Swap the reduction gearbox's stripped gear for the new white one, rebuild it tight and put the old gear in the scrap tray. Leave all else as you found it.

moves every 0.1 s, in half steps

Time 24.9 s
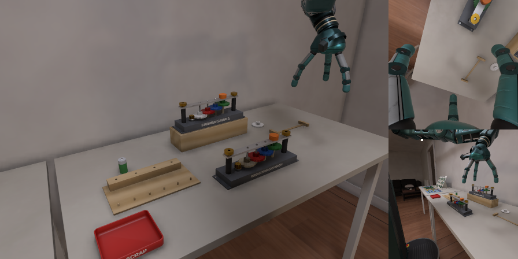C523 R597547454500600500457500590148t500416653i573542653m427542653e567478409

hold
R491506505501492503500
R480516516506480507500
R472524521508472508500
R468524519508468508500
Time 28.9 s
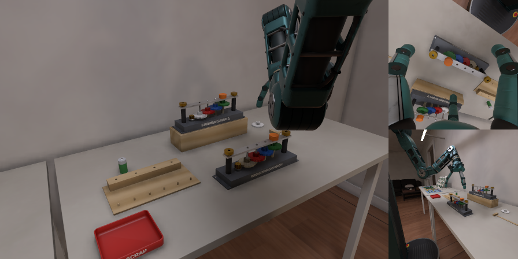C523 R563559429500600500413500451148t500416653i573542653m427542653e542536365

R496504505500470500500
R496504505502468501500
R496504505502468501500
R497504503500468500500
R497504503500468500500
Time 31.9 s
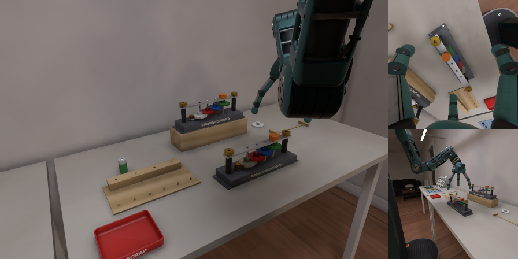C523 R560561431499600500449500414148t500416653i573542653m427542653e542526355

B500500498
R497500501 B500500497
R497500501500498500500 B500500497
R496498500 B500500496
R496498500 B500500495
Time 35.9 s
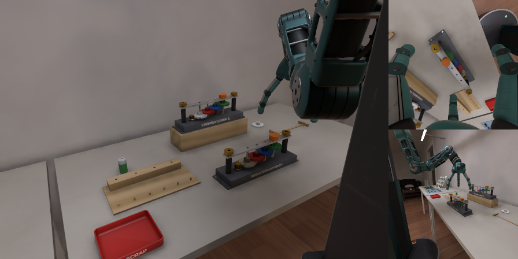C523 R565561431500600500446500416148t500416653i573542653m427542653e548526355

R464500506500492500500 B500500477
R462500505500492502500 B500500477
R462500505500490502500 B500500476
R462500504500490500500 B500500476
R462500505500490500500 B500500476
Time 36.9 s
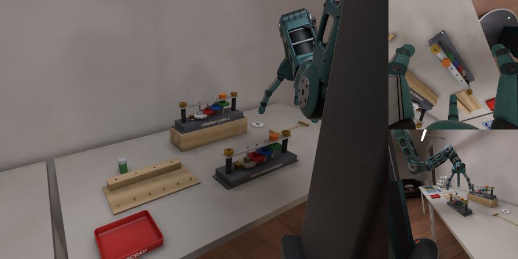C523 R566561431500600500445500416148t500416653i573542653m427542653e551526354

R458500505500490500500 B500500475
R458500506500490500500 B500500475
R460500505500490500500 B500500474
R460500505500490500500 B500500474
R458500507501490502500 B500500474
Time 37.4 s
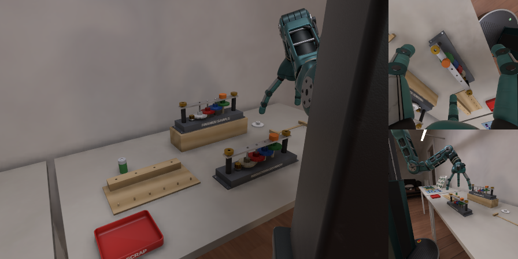C523 R566561430500600500445500416148t500416653i573542653m427542653e553526354

R458500506501490502500 B500500475
R458498506500490500500 B500500475
R458498505500490500500 B500500474
R458500506500490500500 B500500474
R460500506500490500500 B500500474
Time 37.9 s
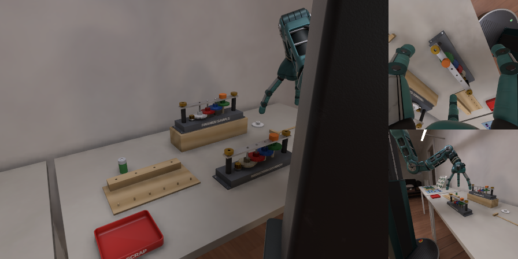C523 R566561430500600500445500416148t500416653i573542653m427542653e554526354

R458500508501488502500 B500500474
R457500507501488502500 B500500474
R457500506500490500500 B500500475
R459500506500490500500 B500500475
R459500507500490500500 B500500474
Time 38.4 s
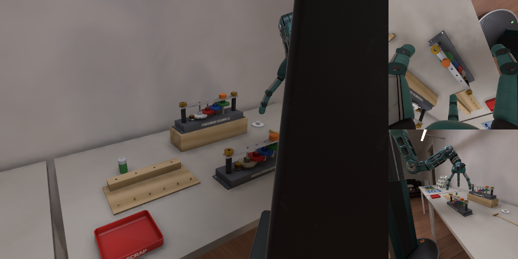C523 R566561430500600500446500416148t500416653i573542653m427542653e555526354

R459500507500490500500 B500500474
R458500506501490502500 B500500475
R459500505501490502500 B500500476
R459498505500490500500 B500500476
R459498506500490500500 B500500475
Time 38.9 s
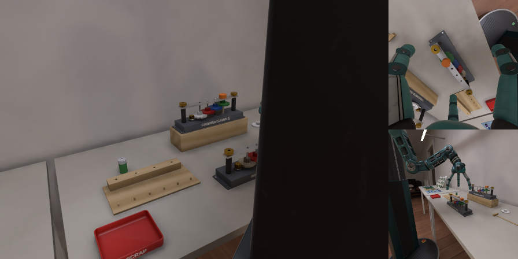C523 R566560431500600501446501416148t500416653i573542653m427542653e557526354

R461500506500490500500 B500500475
R461502506498490501500 B500500476
R460500506498490501500 B500500477
R460500506500492500500 B500500477
R462500506501492502500 B500500477
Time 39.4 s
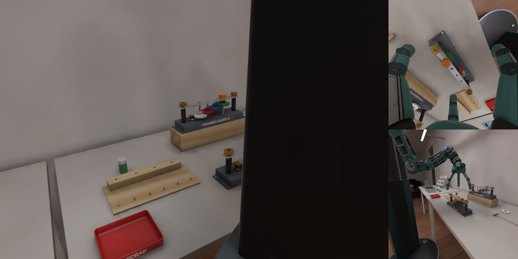C523 R566561431500600500445500416148t500416653i573542653m427542653e558526354

R461500505501490502500 B500500477
R461500506500490500500 B500500477
R463500505500490500500 B500500477
R464500504500492500500 B500500478
R464500505500492500500 B500500479
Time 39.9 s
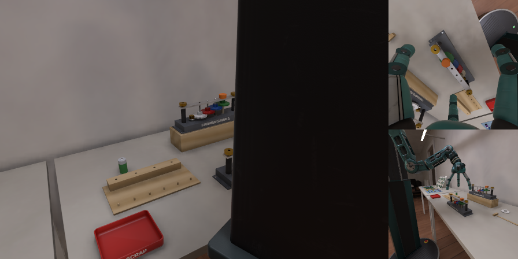C523 R566561430500600500446500416148t500416653i573542653m427542653e559525353

R463500507500490500500 B500500479
R464500506500490500500 B500500479
R466498505500492503500 B500500480
R466498506500492503500 B500500480
R466500503500492500500 B500500480
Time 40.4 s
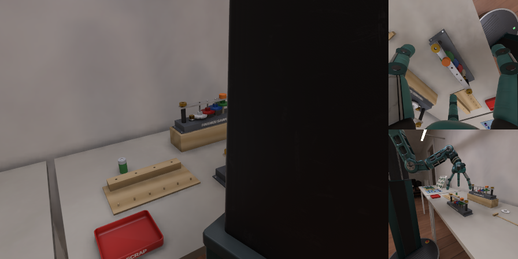C523 R565561431500600500446500416148t500416653i573542653m427542653e559525354

R468500502500492500500 B500500481
R469500504500492500500 B500500482
R469500505500492500500 B500500482
R469500505500494500500 B500500482
R471500504500494500500 B500500483
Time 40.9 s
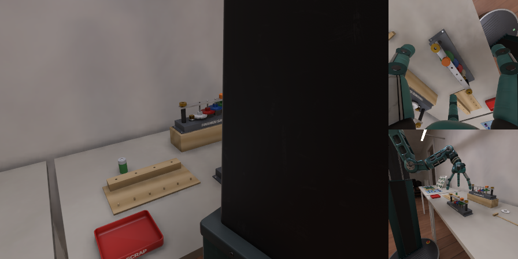C523 R565561431500600500446500416148t500416653i573542653m427542653e560525354

R471500504500492500500 B500500483
R472500503500492500500 B500500484
R472500504502494501500 B500500485
R475500504502494501500 B500500485
R475500504499494502500 B500500485
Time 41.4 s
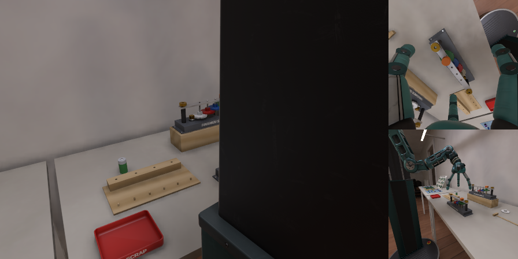C523 R564561431500600500447500415148t500416653i573542653m427542653e560524353

R475500504499494502500 B500500486
R475500504500494500500 B500500487
R478500504500494500500 B500500487
R479500503500494500500 B500500488
R480500501 B500500488
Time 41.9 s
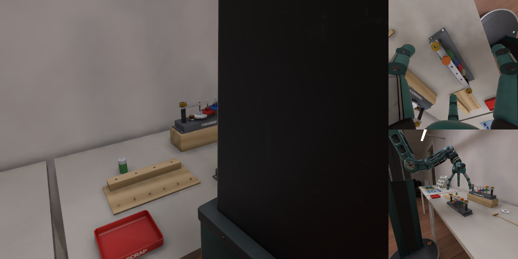C523 R564561431500600500447500415148t500416653i573542653m427542653e560524354

R480500501500496500500 B500500489
R482500503500496500500 B500500489
R482500503500494500500 B500500491
R482500503 B500500491
R483498501500496500500 B500500492
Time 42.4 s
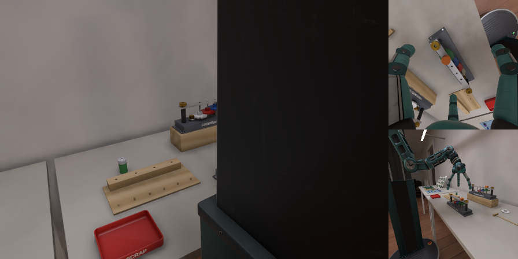C523 R563561431500600500447500415148t500416653i573542653m427542653e560524354

R486498501500496500500 B500500492
R487500502 B500500493
R487500502500498500500 B500500493
R487500502500496500500 B500500494
R489500503 B500500495
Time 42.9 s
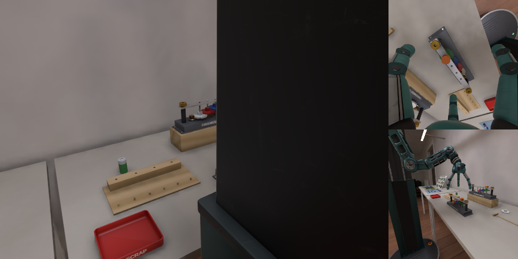C523 R563561431500600500448500415148t500416653i573542653m427542653e560524354

R490500501502498501500 B500500496
R490500501502498501500 B500500496
R493500501500498500500 B500500496
R496500500
R496500500 B500500498
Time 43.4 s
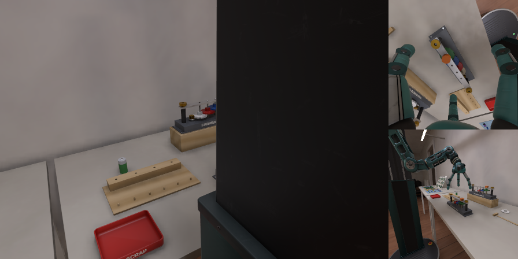C523 R562561431500600500448500415148t500416653i573542653m427542653e560523354

R495500502500498500500
R493500501
R491500500500498500500
R492500498 B501500500
R492500498 B503500500
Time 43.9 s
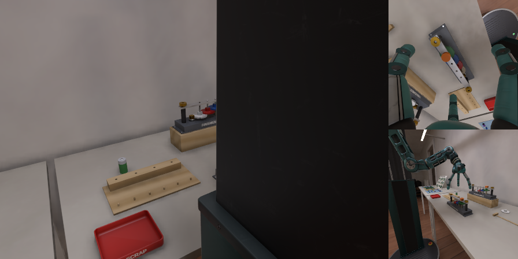C523 R560561431500600500449501414148t500416653i573542653m427542653e560523354

R493500496 B504500500
R496500495 B504500501
R494500494 B505500501
R489500494 B507500500
R486500492 B508500500
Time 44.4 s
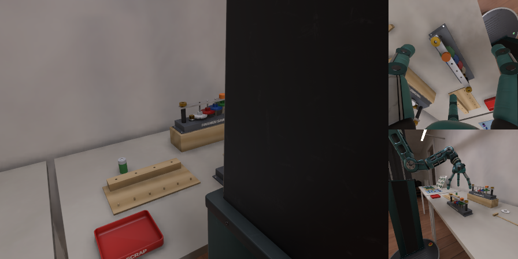C523 R561561431500600501449501414148t500416653i573542653m427542653e562524354

R486500492 B508500500
R485500490 B509500500
R483500489 B510500500
R482500488 B511500500
R481500490 B511500500
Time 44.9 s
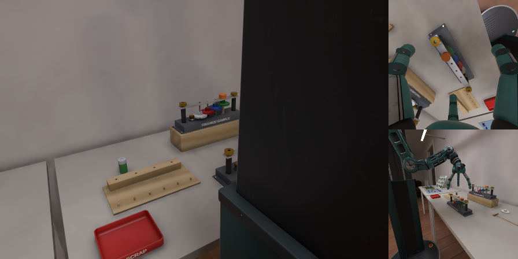C523 R560561431500600501449501414148t500416653i573542653m427542653e565524355

R479500489 B512500500
R478500486 B513500500
R478500486 B514500500
R478500486 B514500500
R476500485 B515500500
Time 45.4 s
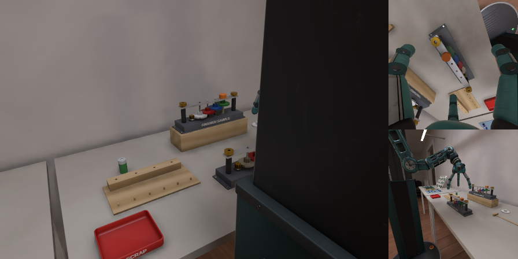C523 R561561431500600501449501414148t500416653i573542653m427542653e569525356

R472500485 B516500500
R472500485 B516500500
R472500485 B516500500
R473500483 B516500500
R473500483 B517500500
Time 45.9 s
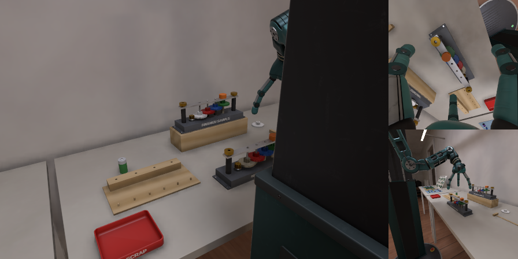C523 R560561431500600501449501414148t500416653i573542653m427542653e575525358

R471500482 B517500500
R471500482 B517500500
R471500482 B517500500
R471500482 B518500500
R471500482 B518500500
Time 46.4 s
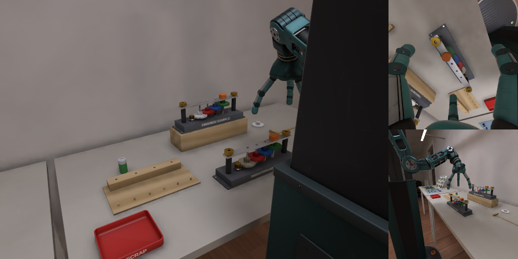C523 R561561431500600501449501414148t500416653i573542653m427542653e581526361

R473500483 B517500500
R472500485 B517500500
R471500482 B517500500
R471500482 B516500500
R473500483 B516500500
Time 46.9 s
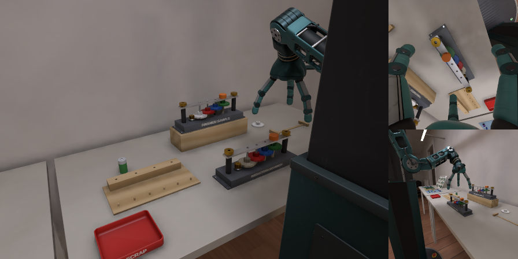C523 R561561431500600501449501414148t500416653i573542653m427542653e587526365

R472500485 B516500500
R474500486 B516500500
R475500487 B515500500
R476500485 B514500500
R476500485 B514500500
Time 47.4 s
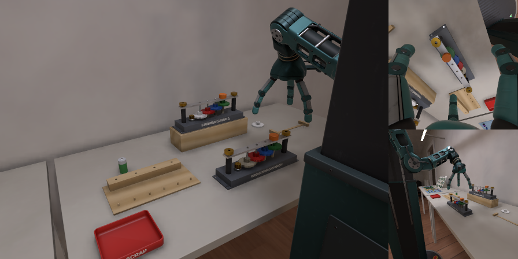C523 R561561431500600501449501414148t500416653i573542653m427542653e591525368

R476498485 B513500500
R479498489 B512500500
R481500490 B512500500
R482500488 B511500500
R483500489 B510500500
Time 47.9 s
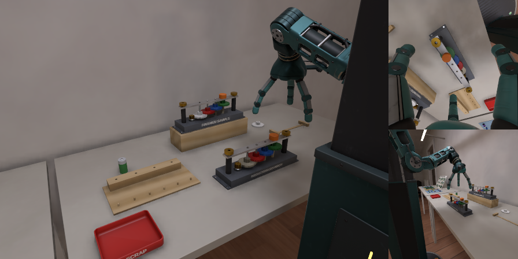C523 R561561431500600501449501414148t500416653i573542653m427542653e595525371

R482500491 B509500500
R484500492 B509500500
R488500493 B508500500
R490500493 B506500500
R492500494 B505500500
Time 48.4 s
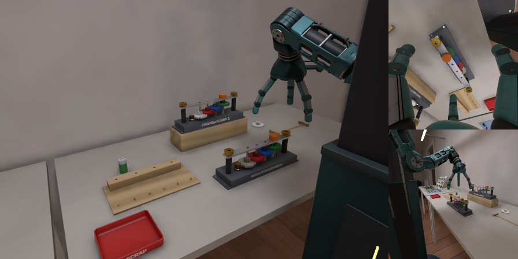C523 R561561432500600500449500414148t500416653i573542653m427542653e597525373

R491500495 B505500500
R493500496 B504500500
R496500498 B502500500
R498500499 B501500499
hold
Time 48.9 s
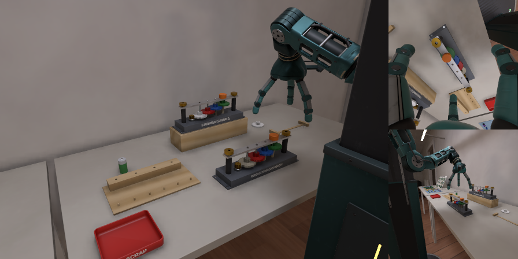C523 R561561432500600500449500414148t500416653i573542653m427542653e598525374

R496500498 B500500500
B500500501
R498500499 B500500502
B500500503
B500500504
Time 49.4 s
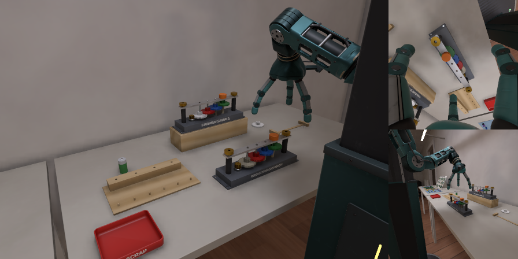C523 R560561431500600500449500414148t500416653i573542653m427542653e598525374

R503498499 B500500504
R504498500 B500500505
R505500503500502500500 B500500505
R505502503 B500500506
R507500504500502500500 B500500506
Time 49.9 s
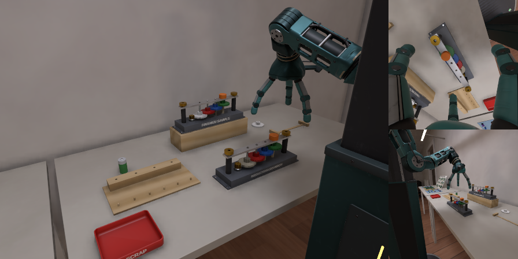C523 R560561431500600500450500413148t500416653i573542653m427542653e598525374

R508500502500502500500 B500500507
R508500502500502500500 B500500508
R508500502500504500500 B500500509
R509500505 B500500509
R510500506500504500500 B500500509
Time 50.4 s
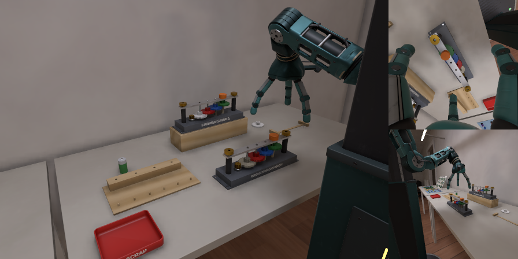C523 R559561431500600500450500413148t500416653i573542653m427542653e597525374

R511500504 B500500510
R511500505500504500500 B500500511
R511500505500504500500 B500500512
R513500506500504500500 B500500512
R515500507500504500500 B500500513
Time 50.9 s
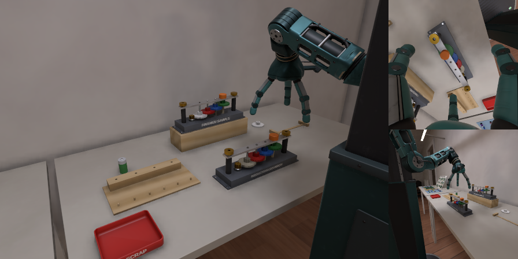C523 R559561430500600500451500413148t500416653i573542653m427542653e597525374

R514498507500504500500 B500500513
R514498507500506500500 B500500514
R515500506500506500500 B500500514
R517500507500506500500 B500500515
R517500507500506500500 B500500515
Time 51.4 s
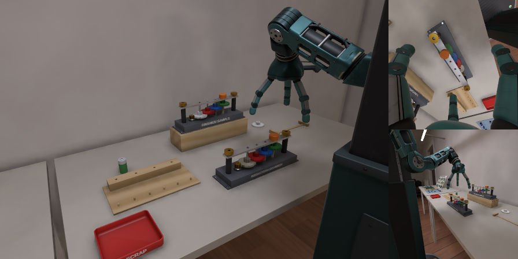C523 R559561430500600500451500413148t500416653i573542653m427542653e597525374

R518500509500506500500 B500500516
R518500509500506500500 B500500517
R518500509500506500500 B500500517
R519500508500506500500 B500500517
R521500509500506500500 B500500518
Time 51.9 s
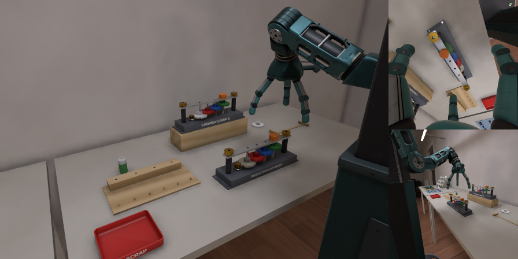C523 R558561430499600500451500413148t500416653i573542653m427542653e597526374

R521500510501506498500 B500500519
R521500510501508498500 B500500519
R522500511500508500500 B500500519
R522500512500508500500 B500500520
R523500511500506500500 B500500521
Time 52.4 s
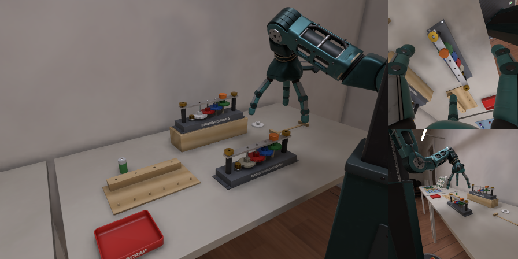C523 R558561430500600500452500412148t500416653i573542653m427542653e597526375

R523500511500508500500 B500500521
R525500511500508500500 B500500521
R525500512500508500500 B500500521
R525500512500508500500 B500500522
R525500513499508499500 B500500522
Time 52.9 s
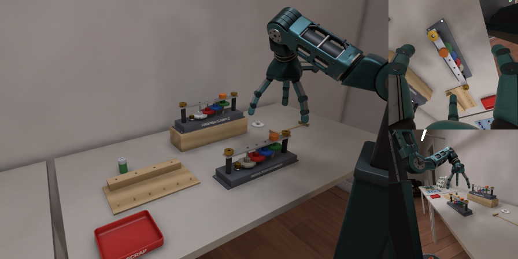C523 R557561430499600500452500412148t500416653i573542653m427542653e597526375

R526500512500508497500 B500500522
R526500512502510499500 B500500523
R526500513500510500500 B500500523
R527498515500508500500 B500500524
R528500514500508500500 B500500524
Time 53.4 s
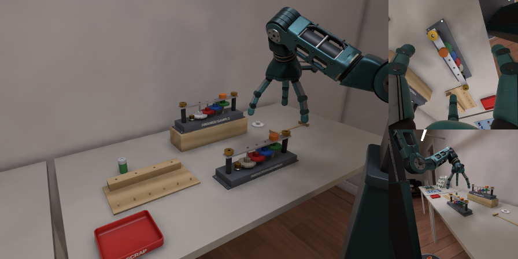C523 R557561430500600500453500412148t500416653i573542653m427542653e596527375

R529500513500510500500 B500500524
R528500512500510500500 B500500524
R529500514500510500500 B500500524
R528500513502510499500 B500500524
R527500514502510499500 B500500525
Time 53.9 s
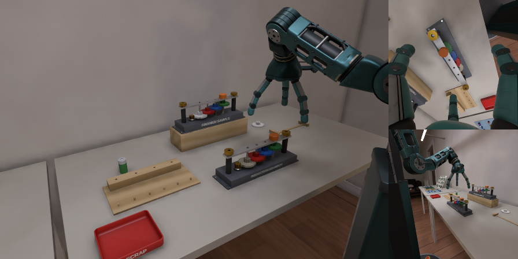C523 R557561429500600500453500412148t500416653i573542653m427542653e596527375

R529500513500510500500 B500500525
R530500515500510500500 B500500525
R531500515500510500500 B500500525
R530500514500508500500 B500500526
R530500514500510500500 B500500526
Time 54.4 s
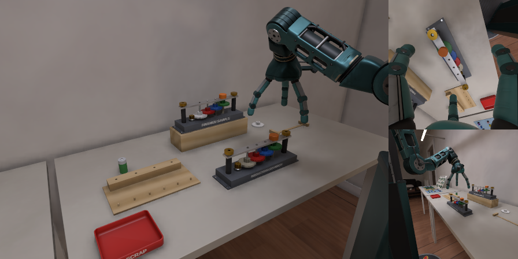C523 R557561429499600500453500412148t500416653i573542653m427542653e596528374

R529500515500510500500 B500500526
R531500515501510497500 B500500525
R530500515501510497500 B500500525
R530500516500510500500 B500500526
R531500514500510500500 B500500526
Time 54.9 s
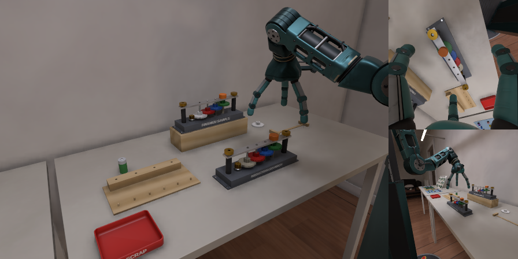C523 R557561429500600500453500412148t500416653i573542653m427542653e595528374

R531500514500510500500 B500500526
R530498515500510500500 B500500525
R530500516500510500500 B500500526
R529500514500510500500 B500500526
R529500515502510499500 B500500525
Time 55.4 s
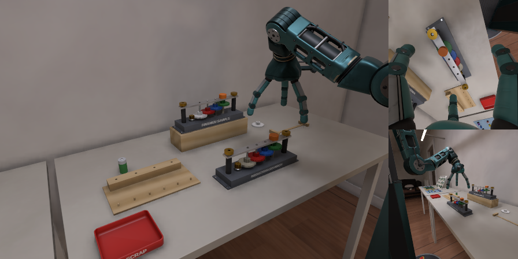C523 R556561429499600500454499411148t500416653i573542653m427542653e595528374

R531500515501510498500 B500500525
R532500515500510498500 B500500525
R530500514500510500500 B500500525
R529500515500510500500 B500500525
R529500515500510500500 B500500525
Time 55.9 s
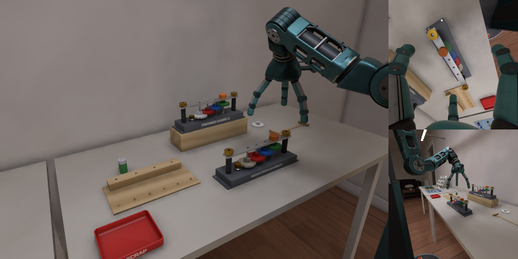C523 R557561429500600500453500412148t500416653i573542653m427542653e594528373

R528500514500510500500 B500500525
R528500514500510500500 B500500525
R530500515500510500500 B500500524
R529500513502510500500 B500500524
R529500514502510498500 B500500524
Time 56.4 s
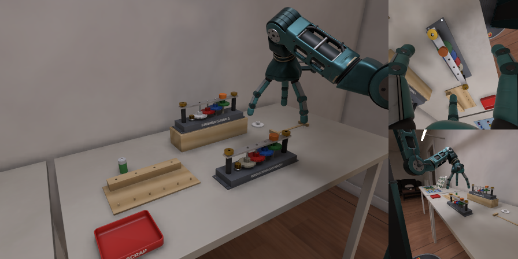C523 R557561429499600500453500412148t500416653i573542653m427542653e594529372

R529500514500510498500 B500500524
R529500515500510500500 B500500523
R528500513500510500500 B500500523
R528500514500508500500 B500500522
R528500512500508500500 B500500522
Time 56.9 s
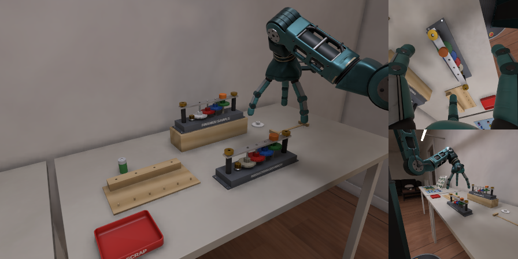C523 R557561430499600500453500412148t500416653i573542653m427542653e593529372

R526500513500510500500 B500500522
R525500513500510498500 B500500522
R525500514500508498500 B500500521
R525500512500508500500 B500500521
R525500512500508500500 B500500520
